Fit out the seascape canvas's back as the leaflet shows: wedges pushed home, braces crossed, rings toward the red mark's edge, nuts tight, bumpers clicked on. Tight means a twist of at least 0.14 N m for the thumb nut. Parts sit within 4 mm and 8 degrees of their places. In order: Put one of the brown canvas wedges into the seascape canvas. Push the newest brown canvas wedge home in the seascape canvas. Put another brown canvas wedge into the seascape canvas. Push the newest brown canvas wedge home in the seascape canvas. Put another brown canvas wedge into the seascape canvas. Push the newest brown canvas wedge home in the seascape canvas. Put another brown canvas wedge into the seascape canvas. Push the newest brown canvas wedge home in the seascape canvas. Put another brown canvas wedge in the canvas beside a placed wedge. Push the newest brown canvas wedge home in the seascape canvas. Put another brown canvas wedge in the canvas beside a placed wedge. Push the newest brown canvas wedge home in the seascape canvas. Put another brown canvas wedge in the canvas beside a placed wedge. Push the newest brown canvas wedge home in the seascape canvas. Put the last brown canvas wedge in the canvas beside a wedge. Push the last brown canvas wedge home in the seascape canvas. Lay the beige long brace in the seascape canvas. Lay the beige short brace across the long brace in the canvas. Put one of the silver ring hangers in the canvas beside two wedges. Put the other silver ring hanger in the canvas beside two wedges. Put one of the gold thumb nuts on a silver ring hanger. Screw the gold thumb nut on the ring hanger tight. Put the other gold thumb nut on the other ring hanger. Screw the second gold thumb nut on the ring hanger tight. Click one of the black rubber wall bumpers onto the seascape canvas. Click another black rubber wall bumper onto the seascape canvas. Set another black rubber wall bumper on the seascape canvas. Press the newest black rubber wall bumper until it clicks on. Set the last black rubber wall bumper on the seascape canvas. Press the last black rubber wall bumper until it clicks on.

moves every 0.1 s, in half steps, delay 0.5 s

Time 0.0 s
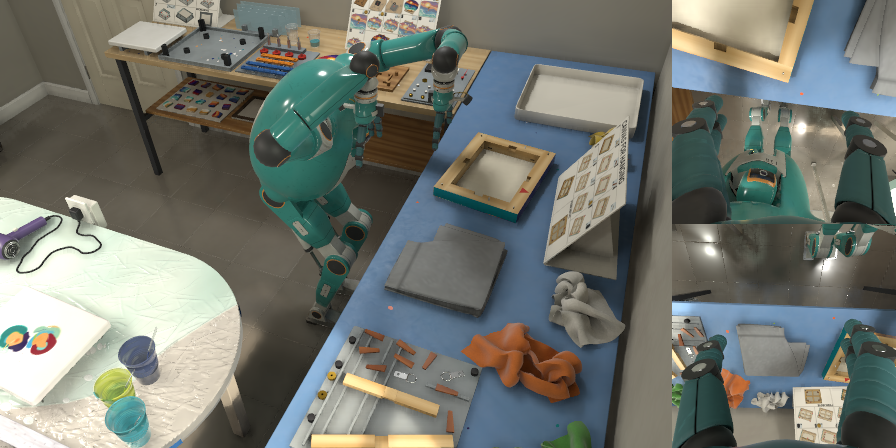C542 R507722575500600499534501594126t500425646i512574647m488574647e448699546 L564745623499600500467500406126t500575645i512426647m488426647e578706694

hold
R498492501e492488506 L500492500
R496476501499500498500e474458519 L498474501499500498500e496486498
R496462501e459426535 L496458501e493474498
R498458501e455410546 L498458501e489466499
R503472500e462416551 L502474499e492474499
R506490498e472438547 L503496497501500502500e496496498
R505502496e486470530
R502502499e495492512
L500498500
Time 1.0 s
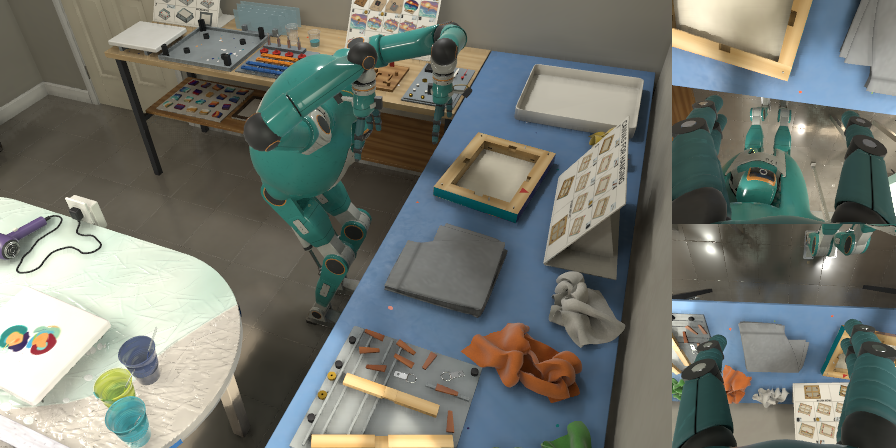C542 R506716575501600499534501594126t500425646i512574647m488574647e443690551 L563738623500600499467499406126t500575645i512426647m488426647e577702693

hold
hold
R502500499
R503502495503502500500
R504504489503506497500
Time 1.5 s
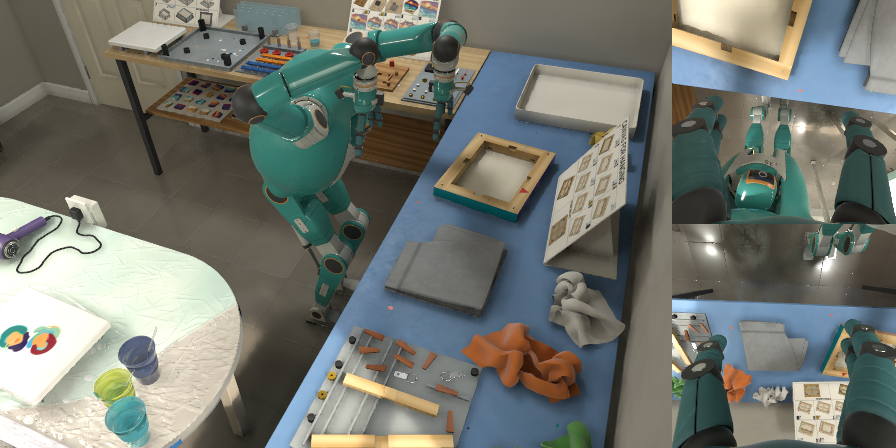C542 R507714575500600499534501594126t500425646i512574647m488574647e437676560 L564737623499600500467500406126t500575645i512426647m488426647e576700693

R506508479505508496500
R509512474506508495500
R514518467508510494500e500528476
R519522463509514492500e502534472
R522528461510514494500e505536469
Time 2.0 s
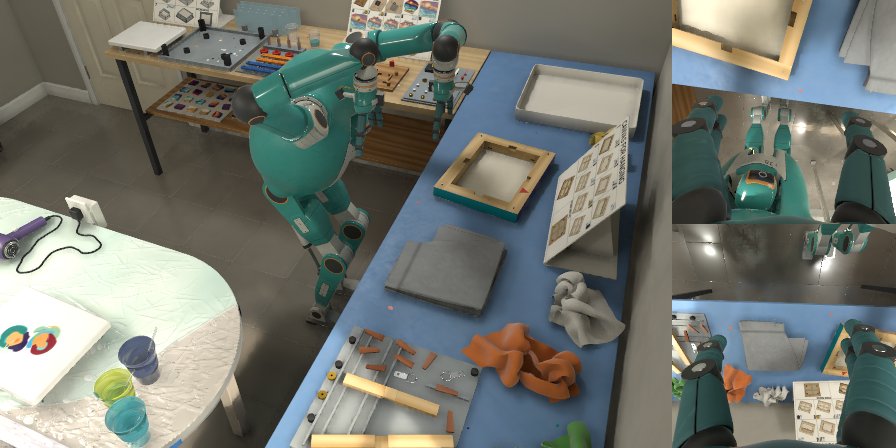C542 R507714574500600500535500594126t500425646i512574647m488574647e437676560 L564737623500600500467500406126t500575645i512426647m488426647e576700693

R526536459509514495500e510538468
R529542460509514495500e515540469
R533546461510514497500e520542467
R538550465509514498500e528540468 L500498500
R545556470507512499500e534538469
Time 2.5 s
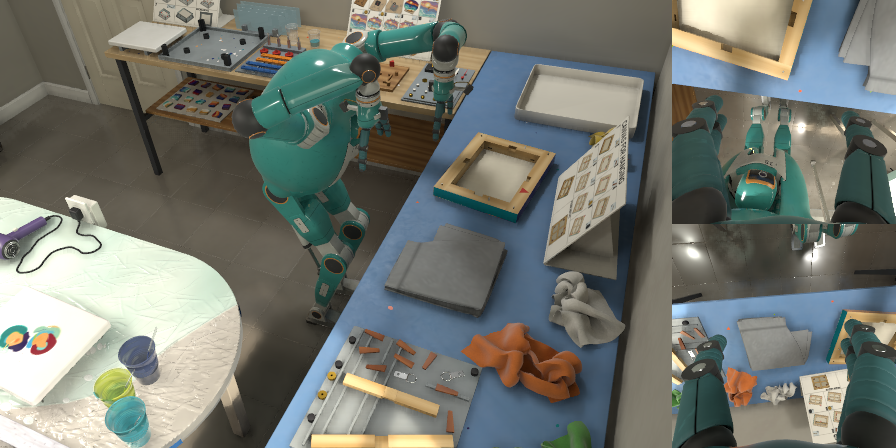C542 R511719566507599507544490589126t500425646i512574647m488574647e436683555 L564737623500600500467500406126t500575645i512426647m488426647e576700693

R546560474504510502500e539536472
R548560480503508503500
R549560487501506504500
R549558490497506505500e549522484
R547556494495504507500e552514487
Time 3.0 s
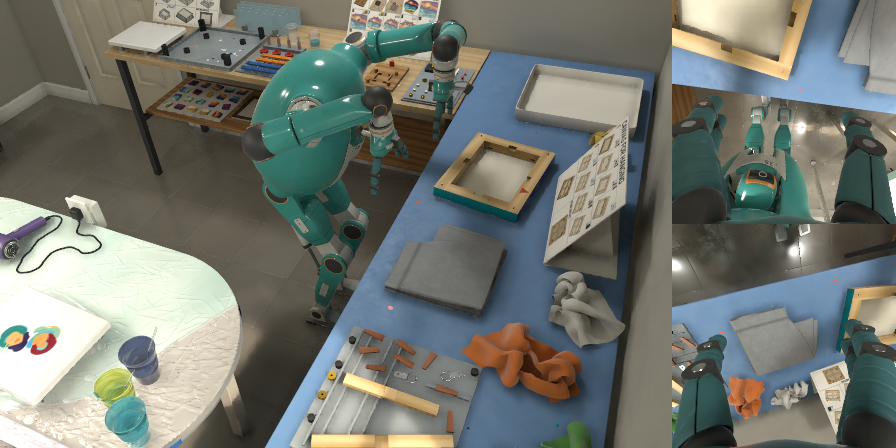C542 R521731556511598516555481581126t500425646i512574647m488574647e441694546 L564736623500600500467500406126t500575645i512426647m488426647e576700693

R547550497492502506500e553508491
R543550498491502508500e550508494
R538542499490502506500e547506497
R533534498488500505500e540498500
R529528497488500505500e537492503
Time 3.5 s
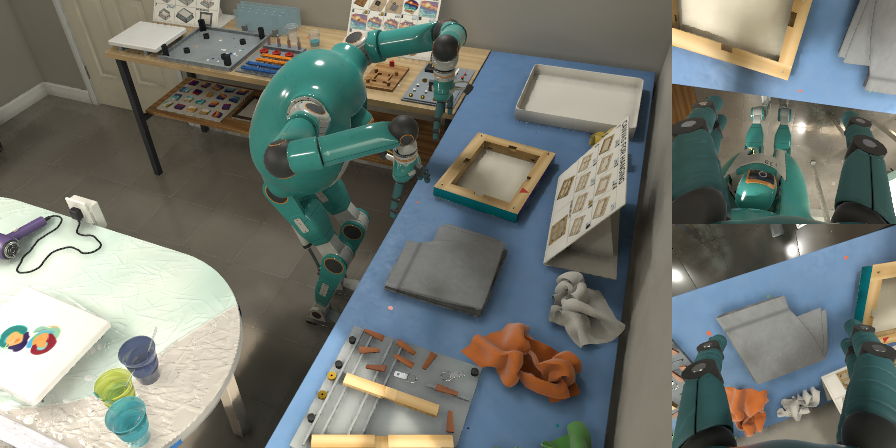C542 R534747551509598516561482577126t500425646i512574647m488574647e454703539 L564736623500600500467500406126t500575645i512426647m488426647e575700693

R524522498490500503500e534496503
R521518497491500502500e527494504
R516514497491500502500e521496503
R510508499493500501500e515496503
R504506499
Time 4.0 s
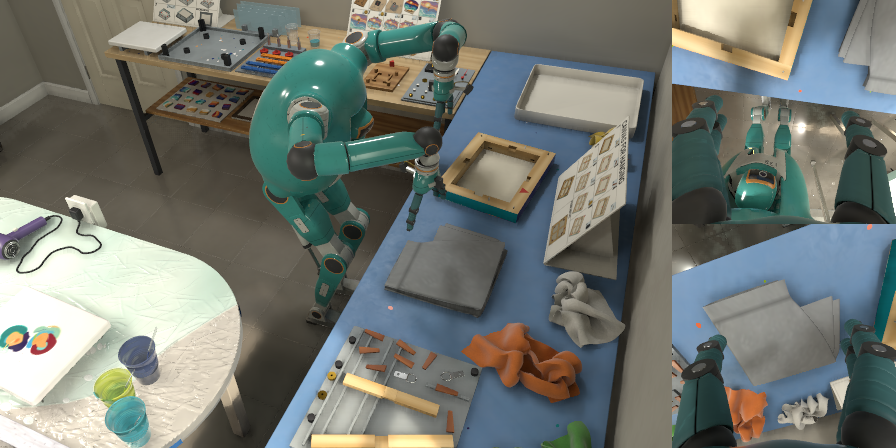C542 R545759551502600507563493578126t500425646i512574647m488574647e468704538 L564736623500600500467500406126t500575645i512426647m488426647e575700693

hold
hold
hold
R500506500498498501500t500502500i500498500m500498500 L498500510t500497500i500503500m500503500
R500514500t500511500i500489500m500489500 L495502525t500489500i500511500m500511500e508490525
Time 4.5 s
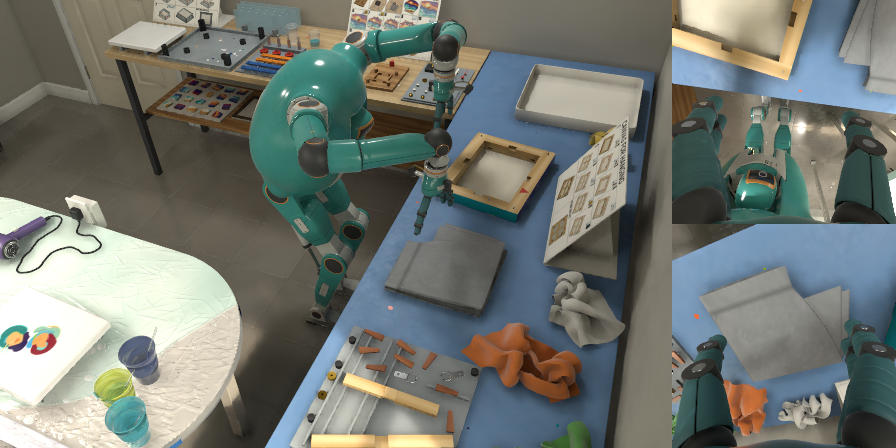C542 R549763550500600500563500578126t500425646i512574647m488574647e475703539 L564736623500600500467500406126t500575645i512426647m488426647e575700693

R501520502t500512500i500488500m500488500 L491504545t500488500i500512500m500512500e512476548
R501522502t500510499i500489499m500489499 L485506563t500490500i500511500m500511500e513468565
R500520500t500507499i500490499m500490499 L481508579t500492500i500511500m500511500e515478576
R500516500t500506500i500489500m500489500 L480506588t500494500i500511500m500511500
Rt500506500i500488500m500488500 L481512592t500494500i500511500m500511500
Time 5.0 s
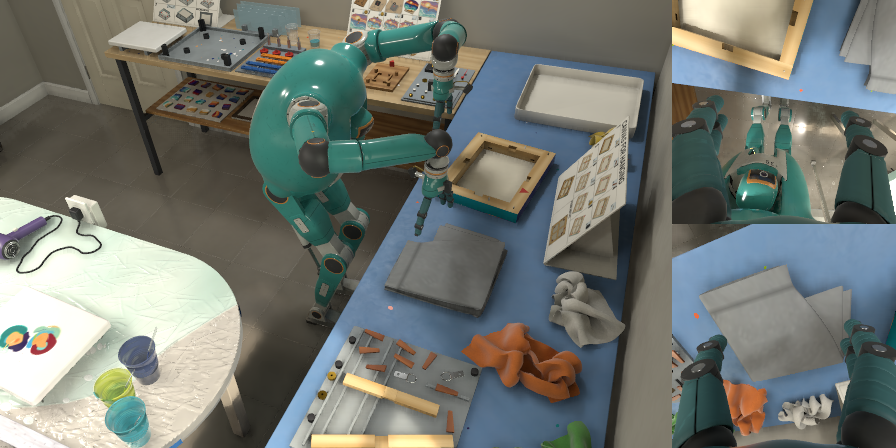C542 R549764550500600499562501578126t500427646i512572647m488572647e476703539 L563737624500600500467500406126t500573646i512428647m488428647e576700694

Rt500506500i500487500m500487500 L480510593t500494500i500511500m500511500
Rt500508500i500488500m500488500 L478508595t500493500i500511500m500511500
Rt500508500i500488500m500488500 L479508592t500492500i500511500m500511500
Rt500509500i500488500m500488500 L479508592503502500500t500492500i500512500m500512500
Rt500509500i500488500m500488500 L480508591t500491500i500512500m500512500e488498584
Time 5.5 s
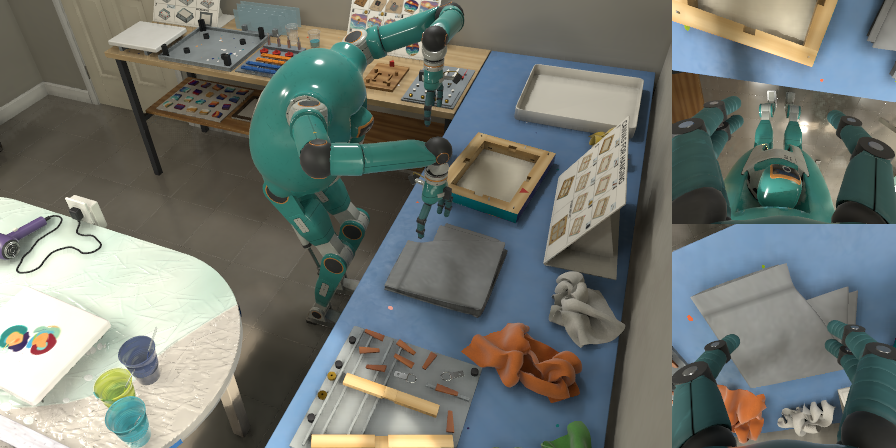C542 R549770550499600499562501578095t500442646i512553647m488553647e476704538 L559738644500600499467499406094t500558646i512447647m488447647e580694712

Rt500509500i500488500m500488500 L481506582t500491500i500511500m500511500
R500500500t500509500i500490500m500490500 L483504570t500491500i500505500m500505500
Rt500512500i500495500m500495500 L489504549t500489500i500504500m500504500
Rt500512500i500496500m500496500 L493504529t500489500
Rt500512500 L498502513t500493498i500507498m500507498
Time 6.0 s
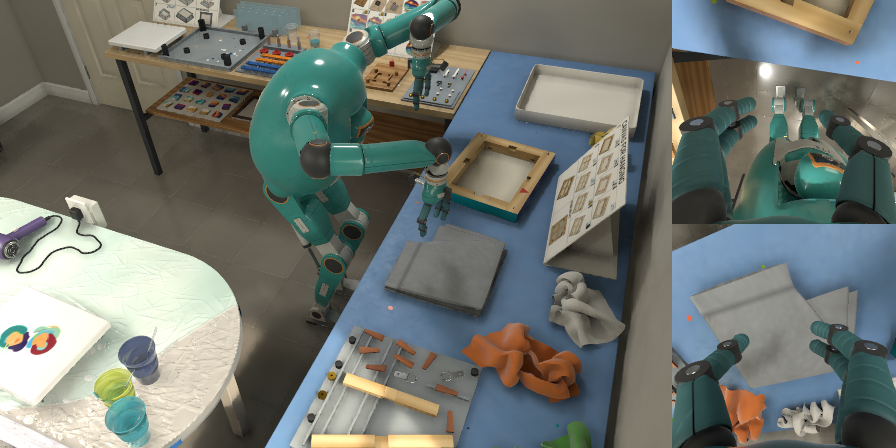C542 R549770550500600499562501578065t500453646i512535647m488535647e476704538 L552741670500600500466500406067t500547646i512463647m488463647e581696736

Rt500503499i500496499m500496499 Lt500497500i500501500m500501500
Rt500511496i500490497m500490497 L500500500t500498500i500499500m500499500
Rt500503500i500498500m500498500
Rt500511498i500494499m500494499 B501500499
Rt500498501i500503501m500503501 B508497493
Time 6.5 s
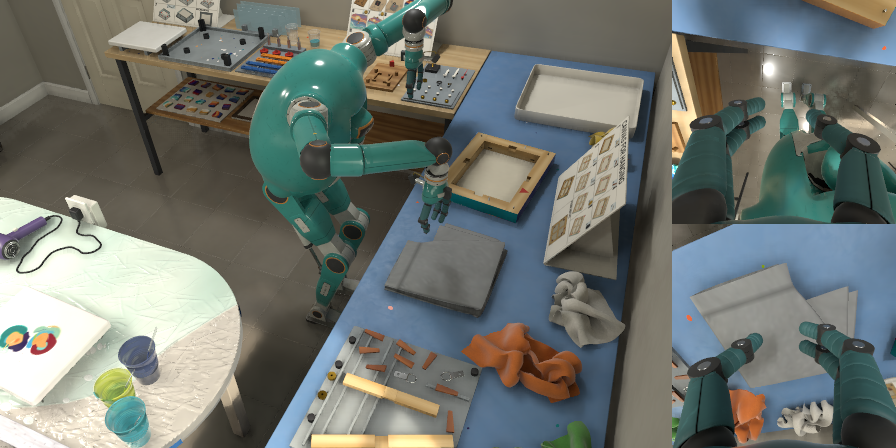C542 R550770550500600499562501578038t500469646i512524647m488524647e476704538 L549742684500600500466500406043t500532646i512472647m488472647e577696752

Rt500498501i500505501m500505501 B521493483
B535488472
B546484463
B551482459
B551482459
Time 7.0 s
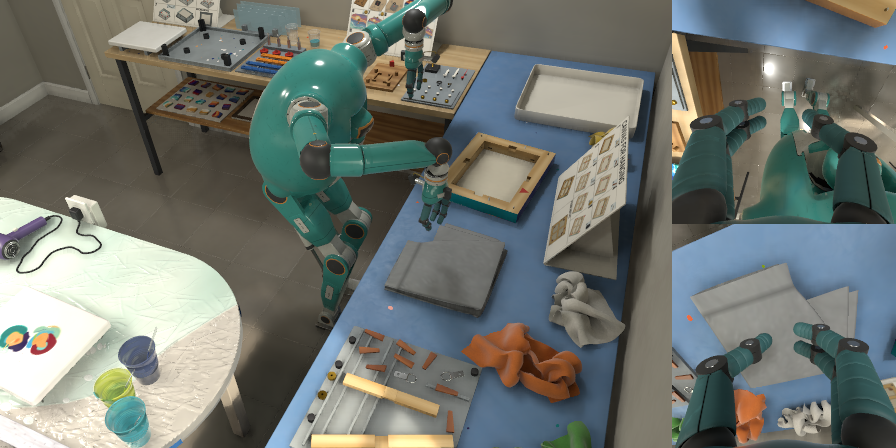C542 R549769550500600499562501578020t500480644i512517645m488517645e476704538 L549742684500600500465500406040t500529646i512472647m488472647e577696752

B546484463
B537487470
B524491480
B509497492
hold
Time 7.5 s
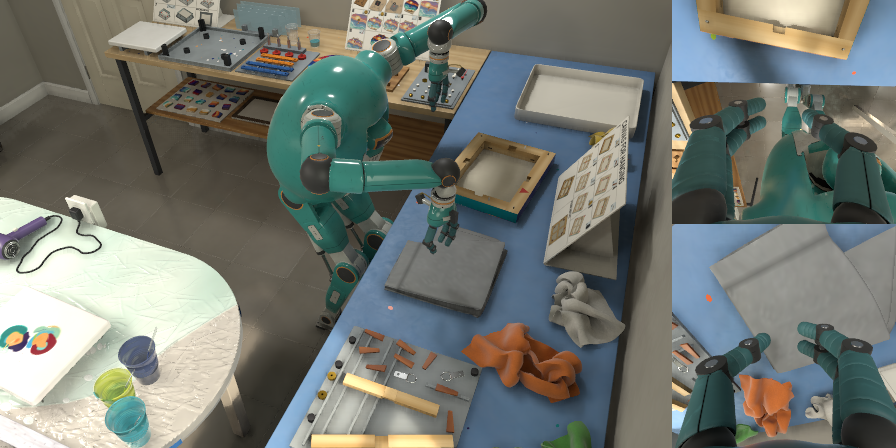C542 R551770525500600499572501570029t500476645i512523646m488523646e476704525 L568742658500600500454500411040t500529646i512472647m488472647e600696726

hold
hold
hold
hold
hold
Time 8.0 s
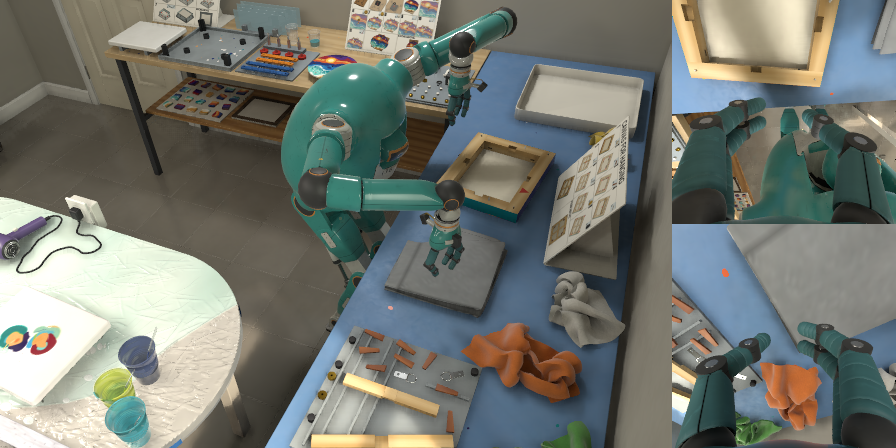C542 R550770508499600500577501564030t500476645i512523646m488523646e476704512 L577742640500600501447500415040t500529646i512472647m488472647e619696701

hold
R498502488500510500500t500502500i500499500m500499500
R497504471500522500500t500508498i500494499m500494499
R491506450500540500500t500503499i500497499m500497499
R487506429500558500500t500509497i500492498m500492498
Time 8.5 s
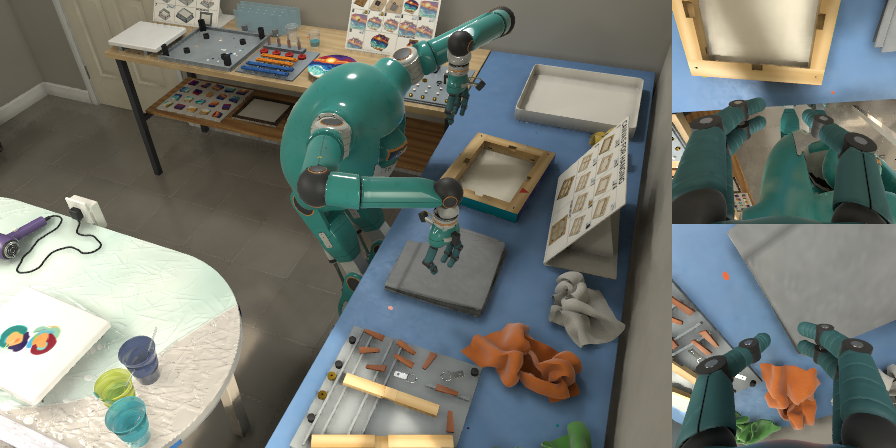C542 R550770509499600500577501564030t500476645i512523646m488523646e475704513 L577742641500600500447500415040t500529646i512472647m488472647e618696702

R486508412500572500500t500497502i500501501m500501501
R485512400499580498500t500496502
R485516402499574498500
R486524410499562498500
R488534418497546500500i500501500m500501500
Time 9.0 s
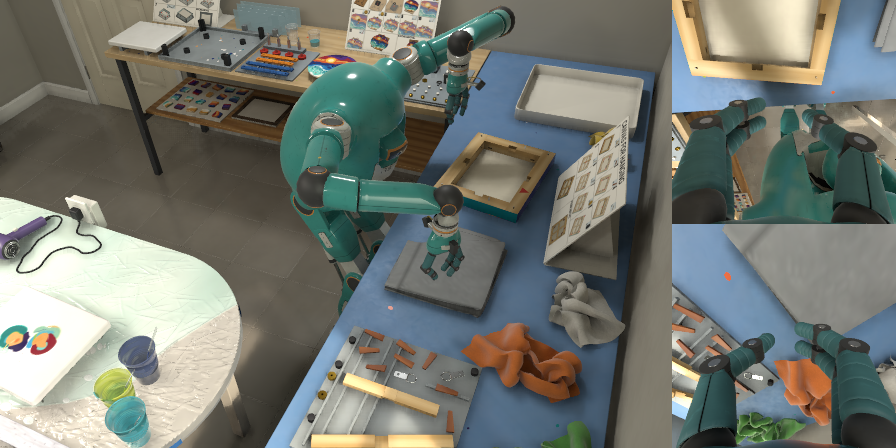C542 R549770501499600500590501545021t500481644i512519646m488519646e475705513 L577742641500600500447500415040t500529646i512472647m488472647e618696702

R490544430497528500500
R492548444499512498500
R494546456
R497534471498500501500e524510500
R499520483e517504501
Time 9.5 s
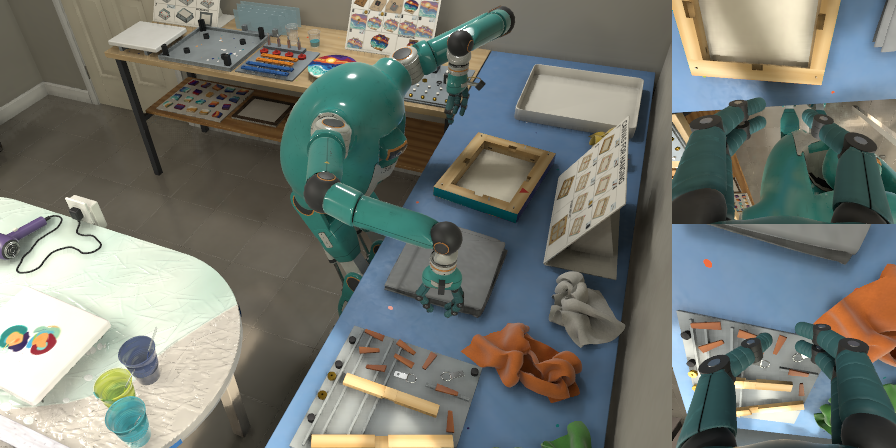C542 R545776475500600501598500480025t500478646i512520647m488520647e479709512 L577742641500600500447500415040t500529646i512472647m488472647e618696702

R501508492
hold
hold
hold
R497510505
